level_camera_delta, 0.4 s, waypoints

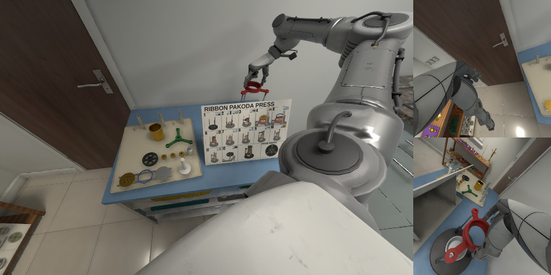R 253 391 689, 0 100 0, -99 0 -11, 54, tips 11 3 134, 16 97 136, 7 49 68, -11 46 60. L -560 177 175, 0 100 0, 57 0 -82, 104, tips 9 10 133, 25 -112 135, 7 -113 135, -11 -113 131. Base. Head -35 50. Camera 642, 0 77 63, 100 0 0

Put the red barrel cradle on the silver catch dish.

R500508501500500500485t499519500i501481500m500500500r500499501 L500500500500500500500 B500500500 E500500
